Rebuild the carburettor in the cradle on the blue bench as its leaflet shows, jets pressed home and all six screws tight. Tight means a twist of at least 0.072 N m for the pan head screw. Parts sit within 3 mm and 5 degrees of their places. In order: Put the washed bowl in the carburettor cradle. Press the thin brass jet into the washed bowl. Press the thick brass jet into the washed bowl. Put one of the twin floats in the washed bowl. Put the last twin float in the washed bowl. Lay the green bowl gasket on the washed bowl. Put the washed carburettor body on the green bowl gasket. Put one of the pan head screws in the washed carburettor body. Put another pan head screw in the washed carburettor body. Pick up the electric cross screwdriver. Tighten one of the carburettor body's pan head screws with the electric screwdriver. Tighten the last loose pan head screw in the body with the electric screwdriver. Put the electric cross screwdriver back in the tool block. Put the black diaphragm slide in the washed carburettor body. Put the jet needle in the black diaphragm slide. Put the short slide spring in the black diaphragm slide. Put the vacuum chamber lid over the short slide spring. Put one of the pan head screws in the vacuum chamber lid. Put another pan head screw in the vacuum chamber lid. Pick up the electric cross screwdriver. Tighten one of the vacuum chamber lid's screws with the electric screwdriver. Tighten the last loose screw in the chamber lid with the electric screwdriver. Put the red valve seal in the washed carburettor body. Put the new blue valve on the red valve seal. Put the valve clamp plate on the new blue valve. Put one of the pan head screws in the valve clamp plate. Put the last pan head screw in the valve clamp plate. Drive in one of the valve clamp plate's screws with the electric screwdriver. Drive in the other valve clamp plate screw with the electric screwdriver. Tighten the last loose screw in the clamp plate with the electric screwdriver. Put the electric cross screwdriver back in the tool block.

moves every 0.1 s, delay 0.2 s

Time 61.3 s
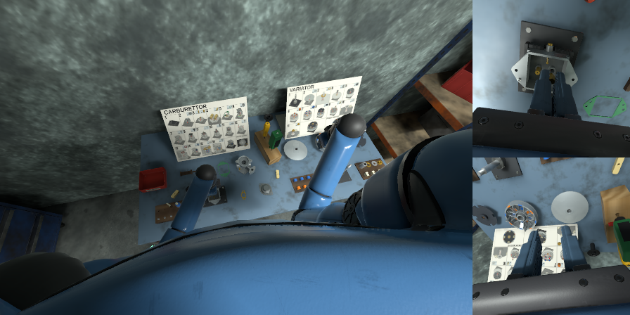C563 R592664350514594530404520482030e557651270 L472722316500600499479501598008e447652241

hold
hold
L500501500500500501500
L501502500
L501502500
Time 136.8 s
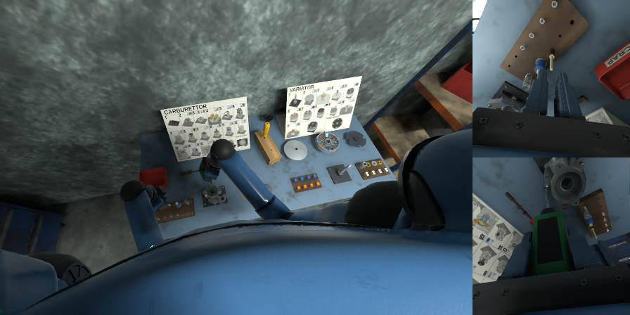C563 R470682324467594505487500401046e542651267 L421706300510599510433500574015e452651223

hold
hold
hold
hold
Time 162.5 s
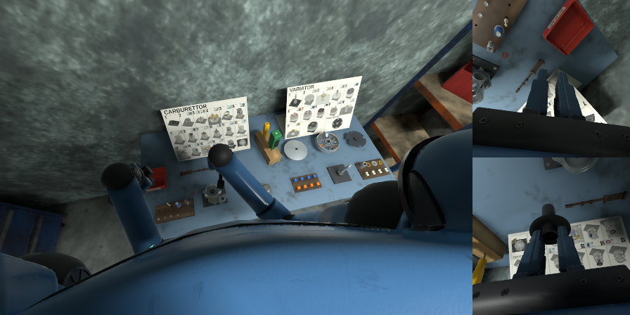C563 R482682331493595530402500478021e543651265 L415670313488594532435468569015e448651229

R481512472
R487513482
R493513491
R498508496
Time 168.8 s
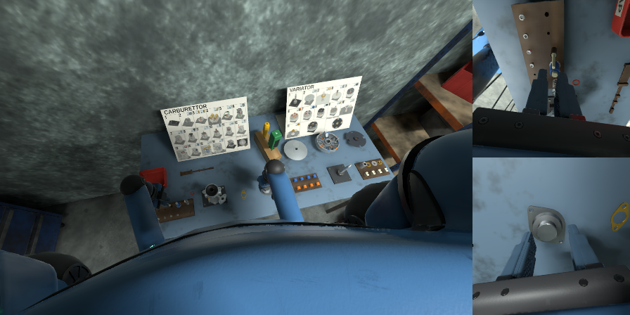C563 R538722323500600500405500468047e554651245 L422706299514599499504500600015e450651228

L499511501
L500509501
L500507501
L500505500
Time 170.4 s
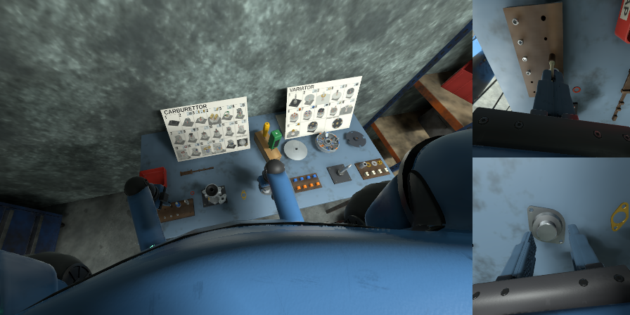C563 R538722323500600500405500468047e554651245 L422712299514599499505500600004e449651229

L500477499
L500479499
L501484499
L501491500
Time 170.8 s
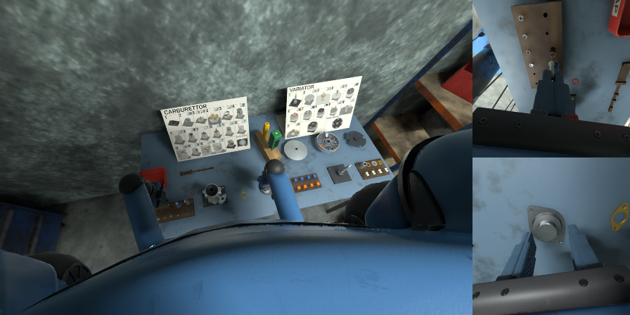C563 R538722323500600500405500468047e554651245 L422703299514599499505500600004e449651228

hold
hold
hold
L505492501500497500500
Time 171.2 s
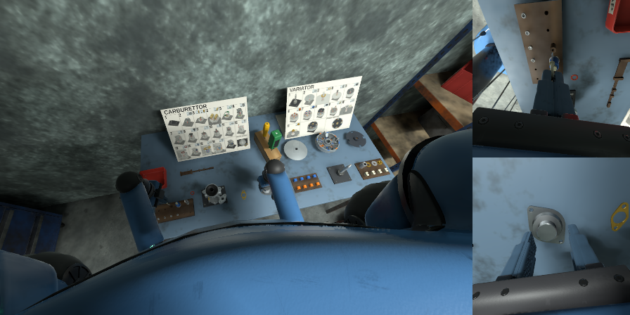C563 R538722323500600500405500468047e554651245 L422700299514599499505500600004e449651229

L510484502500494500500
L516483504500492501500
L522485507500489501500
L526487509500485500500
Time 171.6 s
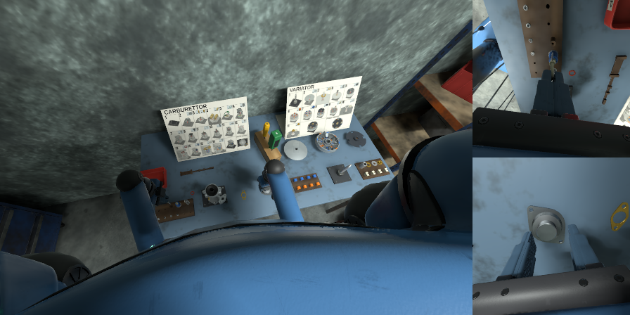C563 R538722323500600500405500468047e554651245 L426694300513599500497500600004e449651228

L527489509500483500500
L527491509500483500500
L528492508500483500500
L528491508500483500500
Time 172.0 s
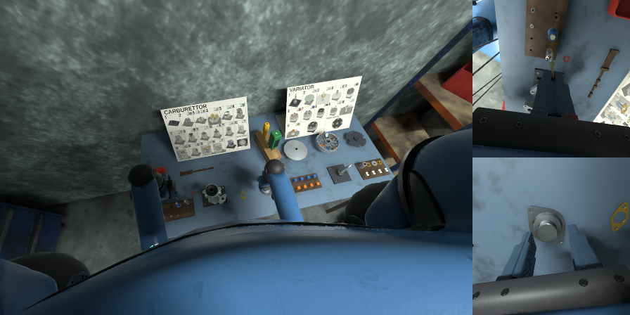C563 R538722323500600500405500468047e554651245 L437690304511599503476500597004e448651227

L527490508500483499500
L526491508500483499500
L526492508501482500500
L528491508501482499500
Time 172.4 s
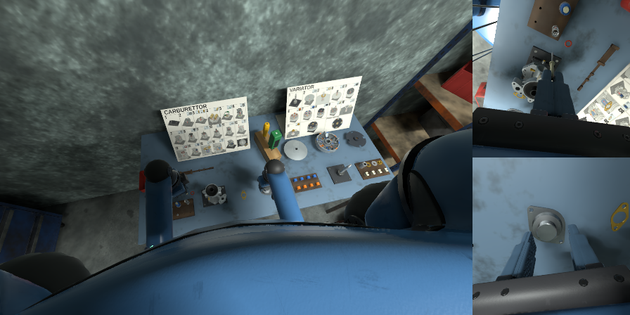C563 R538722323500600500405500468047e554651245 L450686308510599506448500585004e446651228

L529490508500483499500
L529491508500484499500
L527493508500484499500
L524495508501486499500
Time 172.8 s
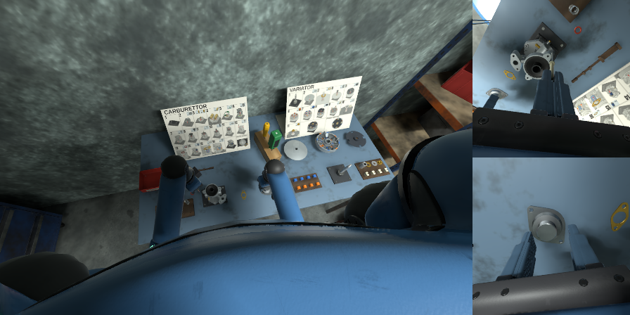C563 R538722323500600500405500468047e554651245 L463682312508599509427500569004e445652233

L521499507501489499500
L514505505500493499500
L508510502500496499500
L503507500
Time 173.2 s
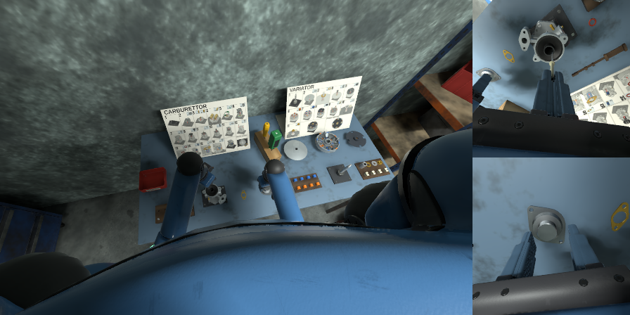C563 R538722323500600500405500468047e554651245 L472681315507599511417500556004e446652236

hold
L500500500
hold
hold
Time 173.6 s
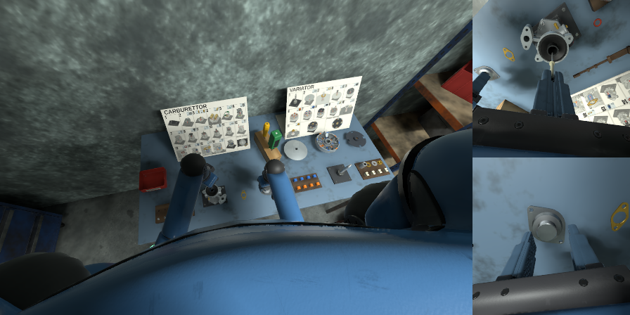C563 R538722323500600500405500468047e554651245 L473683315508599512416500554004e446652236

hold
L499503499
L498506498
L498508498
L499509499
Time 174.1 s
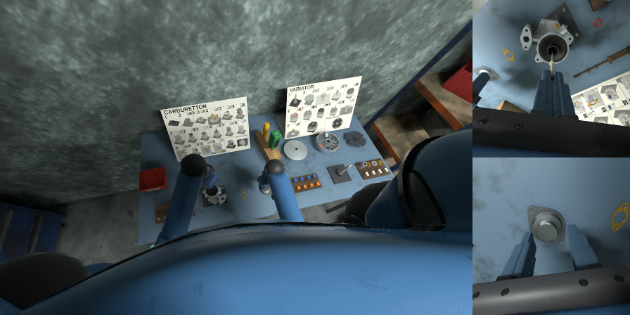C563 R538722323500600500405500468047e554651245 L473685314508599511416500554004e446652236

L500509500
L500508500
L500508500
L500508499
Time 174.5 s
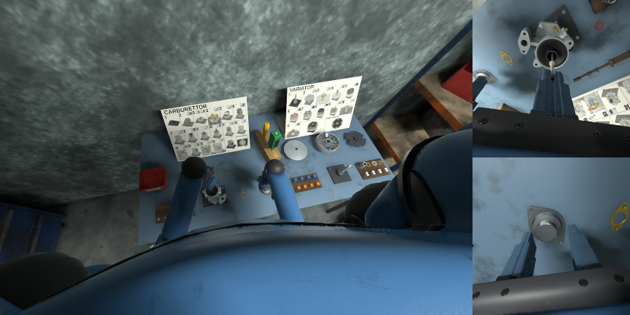C563 R538722323500600500405500468047e554651245 L472688314508599511416500554004e445652234

L500506499
L500503500
L500503500
L500503500
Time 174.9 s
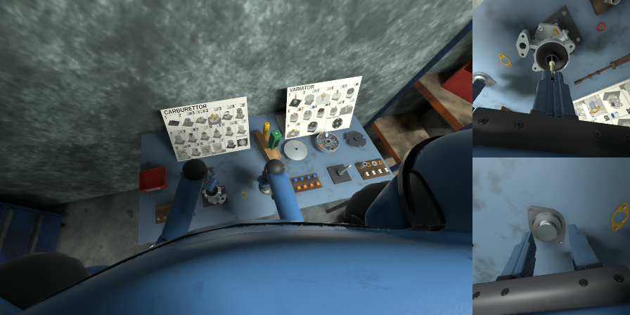C563 R538722323500600500405500468047e554651245 L472692314508599512416500554004e445652233

L500504500
L500504500
hold
hold
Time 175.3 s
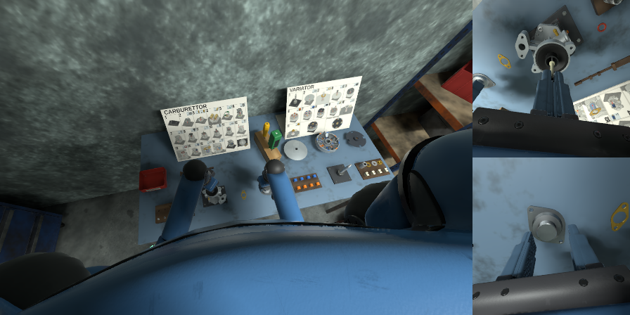C563 R538722323500600500405500468047e554651245 L472693314508599511416500554004e445652233

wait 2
L500503500
L500506500
L500510500
L500512500
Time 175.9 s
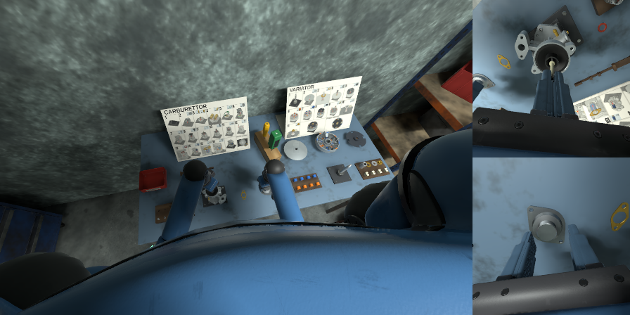C563 R538722323500600500405500468047e554651245 L472695314508599512416500554004e445652232

L500511500
L500510500
L500508500
L500506499500500501515
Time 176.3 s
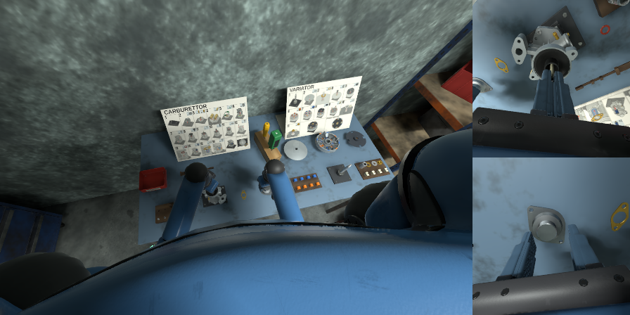C563 R538722323500600500405500468047e554651245 L472699314508599512416500554004e445652232

L500503499500500501507
L500501500500500500500
L500500500
L500498500
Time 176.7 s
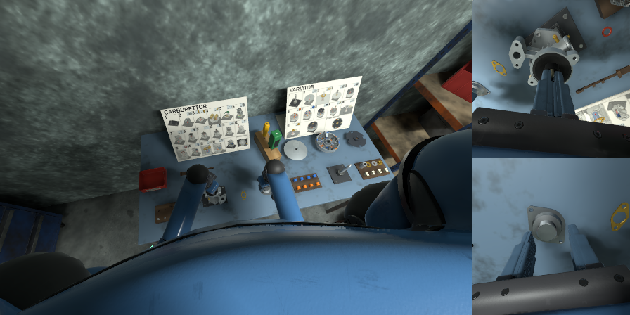C563 R538722323500600500405500468047e554651245 L473702314507599512416499554006e444652232

L499489499
L496481498500500500516
L485486495499500501500
L473496492497500502500
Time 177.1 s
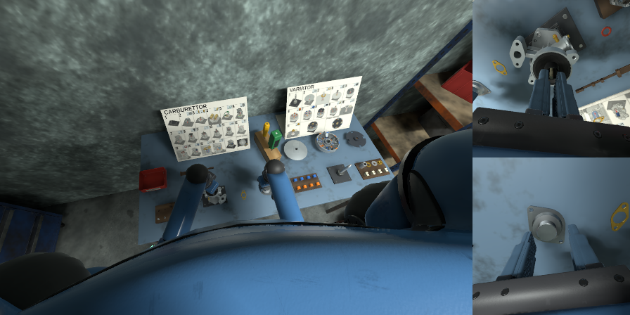C563 R538722323500600500405500468047e554651245 L472700314507599512416500554011e444652232

L463507488496500502500
L458515486495500503500
L458518486495500503500
L460517488496500503500
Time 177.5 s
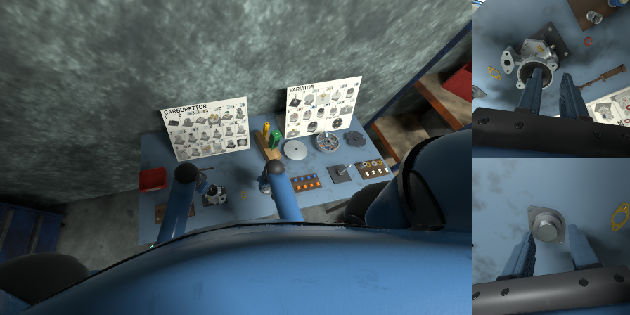C563 R538722323500600500405500468047e554651245 L459698310505600507416500554027e445651227

L468518491497500503500
L476520493497500503500
L486520495
L494516498
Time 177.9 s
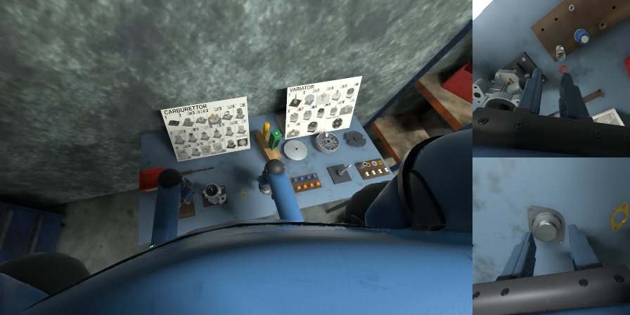C563 R538722323500600500405500468047e554651245 L445705305502600502416501554027e446651225

L498509500
hold
L500500500
hold
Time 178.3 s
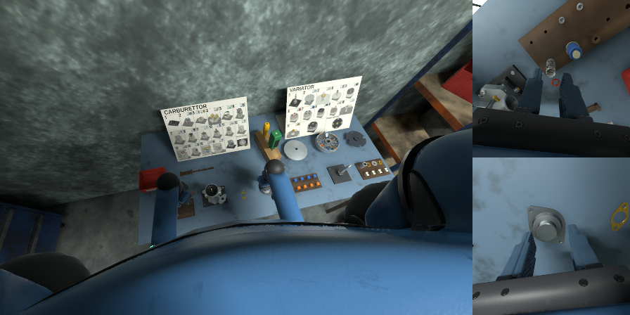C563 R538722323500600500405500468047e554651245 L440712304500600500416500554027e447651224

L500501499
L501506499
L502511499
L501511500
L500510500
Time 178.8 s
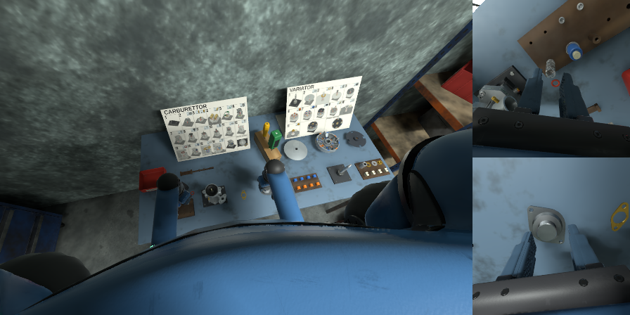C563 R538722323500600500405500468047e554651245 L441714304500600500416500554027e446651224

L500508501
L501506501
L501503500
hold
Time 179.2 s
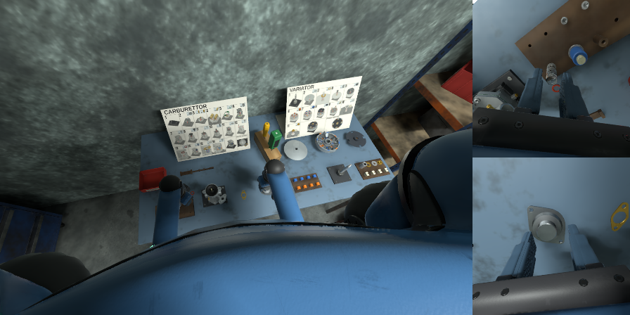C563 R538722323500600500405500468047e554651245 L441719304500600500416500554027e446651225

hold
L500500500500500500482
hold
hold
hold
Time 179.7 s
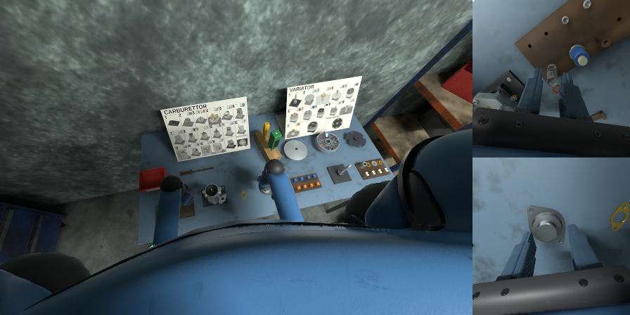C563 R538722323500600500405500468047e554651245 L441719304500600500416500554027e446651225

hold
hold
L500496500
L500489500500500500504
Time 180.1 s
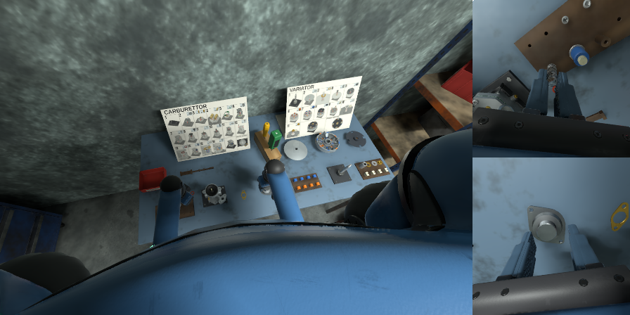C563 R538722323500600500405500468047e554651245 L441719304500600500416500554015e446651225

L500485500
L500483499
L500486500
hold
